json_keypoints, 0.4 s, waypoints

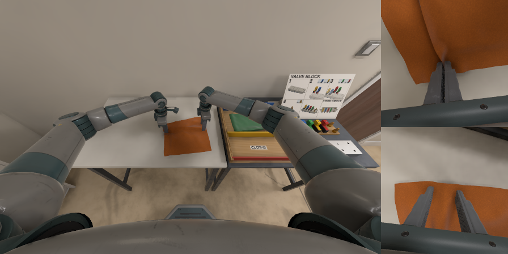R 667 -85 9, 0 0 -100, -100 -10 0, 44. L 628 160 7, 0 0 -100, -100 -10 0, 3. Base. Head 0 52. Camera 131 0 688, 61 0 -79, 0 -100 0
{"right": {"points": [667.0, -85.5, 129.3, 698.7, -82.3, 9.3, 634.7, -88.6, 9.4]}, "left": {"points": [627.5, 160.1, 127.1, 616.6, 158.4, 7.1, 639.2, 160.7, 7.2]}, "base": [0.0, 0.0, 0.000], "head": [-0.001, 0.907]}

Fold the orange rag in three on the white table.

{"right": {"points": [673.2, -85.0, 129.7, 705.0, -81.9, 9.7, 641.0, -88.3, 9.7]}, "left": {"points": [626.9, 160.2, 123.2, 617.1, 159.1, 3.2, 637.0, 161.1, 3.2]}, "base": [0.1, -0.1, 0.000], "head": [0.000, 0.907]}
